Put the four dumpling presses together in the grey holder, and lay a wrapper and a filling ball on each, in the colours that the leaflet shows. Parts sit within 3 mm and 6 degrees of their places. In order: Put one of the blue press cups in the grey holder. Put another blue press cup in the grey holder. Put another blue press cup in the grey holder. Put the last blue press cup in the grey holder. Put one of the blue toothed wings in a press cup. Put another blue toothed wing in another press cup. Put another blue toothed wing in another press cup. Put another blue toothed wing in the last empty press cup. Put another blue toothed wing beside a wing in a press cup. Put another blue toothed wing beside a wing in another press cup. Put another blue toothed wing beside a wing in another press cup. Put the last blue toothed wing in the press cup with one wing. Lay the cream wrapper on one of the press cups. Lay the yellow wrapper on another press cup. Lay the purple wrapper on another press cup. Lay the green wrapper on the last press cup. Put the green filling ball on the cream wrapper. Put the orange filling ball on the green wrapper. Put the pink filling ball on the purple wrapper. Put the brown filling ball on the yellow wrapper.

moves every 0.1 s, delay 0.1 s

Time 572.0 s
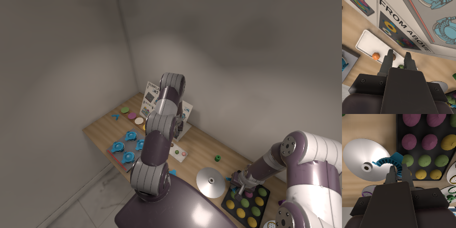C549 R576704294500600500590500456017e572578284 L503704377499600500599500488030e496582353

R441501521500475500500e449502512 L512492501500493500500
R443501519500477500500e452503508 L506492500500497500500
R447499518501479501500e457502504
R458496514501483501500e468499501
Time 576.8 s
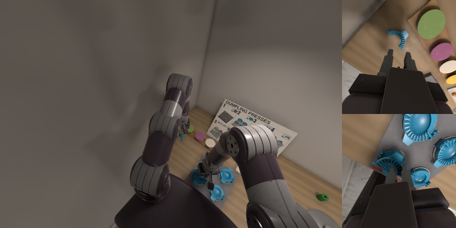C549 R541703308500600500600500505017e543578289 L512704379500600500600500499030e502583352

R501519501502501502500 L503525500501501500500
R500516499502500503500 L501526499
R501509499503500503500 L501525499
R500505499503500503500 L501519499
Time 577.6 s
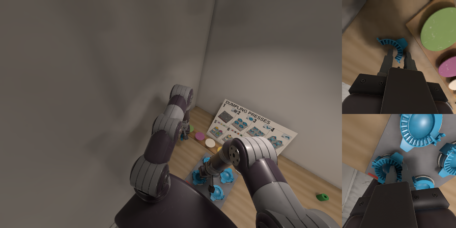C549 R542711308494600506600506504017e546587286 L514721380500600500600500498030e505598356

R501500499497500496500
R500500500496500496500 L500500499
R499501499497500496515 L500500499500500500478
R499501498499500498509
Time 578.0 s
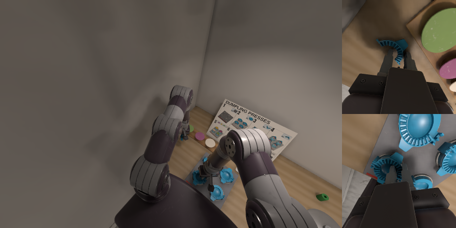C549 R542711308498600501600502504017e544585293 L514722380500600500600500498030e505599356

hold
hold
R501496499e500497503 L501495499e500501499
R501489499e501490501 L501487499e500498498
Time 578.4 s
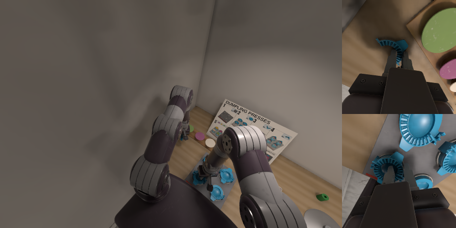C549 R542712308500600500600500504026e543586295 L514722380500600500600500498017e505599357

R505484497 L501476498
R514482491 L502466495
R526484484500499500504 L506462491
R540491476 L513468486
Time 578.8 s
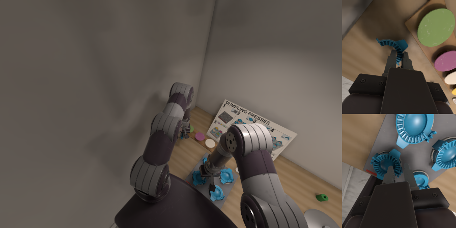C549 R545707306500600500600500504026e546581293 L515714379500600501600500498017e505592354

R550498470500498500500 L521479479
R555500468 L528490470499499500500
R556499468500498500500 L533496464
R555498468 L535498461
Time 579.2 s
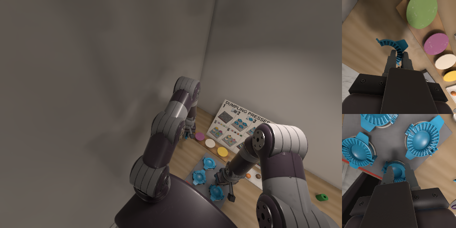C549 R564705296499600501600501506030e563578290 L522705371499600500600501499017e511583347

R554498466499498499500 L535499459500499499500
R555498466499498499500 L534500459
R556499467500498499500 L534500461
R556501467 L535499462
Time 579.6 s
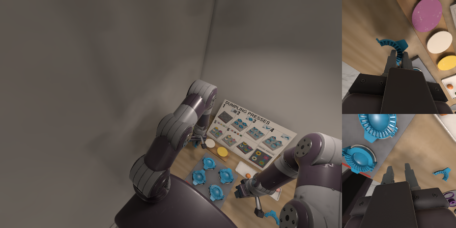C549 R586704282499600500600501509030e585577280 L536705355500600501600500500017e522581338

R556502467500498499500 L535499462499499500500
R556500467499498499500 L534499462
R556501469 L531500464499499499500
R553505474500499499500e527510465 L527500470
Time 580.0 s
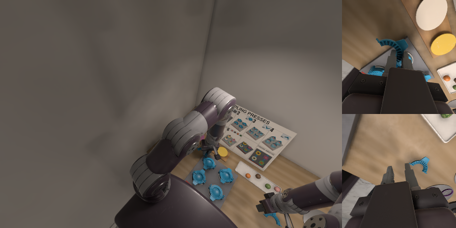C549 R609705268499600500599501512030e604578264 L551705340499600501600501501017e533581326

R545510479e520517471 L520501477e515503483
R531514486500499500500 L512503486e512504491
R516514492 L506504493
R506509497 L502503498
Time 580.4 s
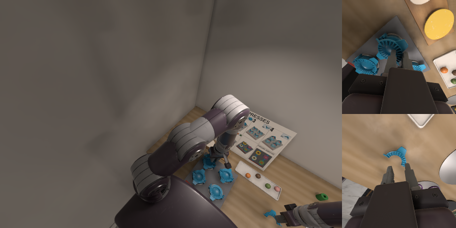C549 R627710259499600501599501513030e613584253 L559705330500600500600500502017e539582319

hold
hold
hold
hold
